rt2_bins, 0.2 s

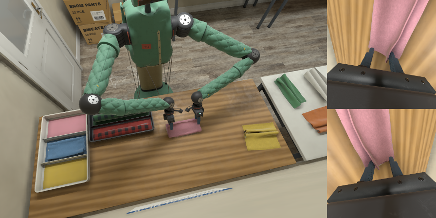R 667 20 53, 52 -1 -85, 85 0 52, 42. L 671 232 50, 53 0 -85, -85 2 -53, 42. Base. Camera 1075 -143 1272, -42 11 -90, 23 97 1

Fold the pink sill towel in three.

0 126 127 138 128 152 128 158 127 128 138 128 154 128 157 128 128 128
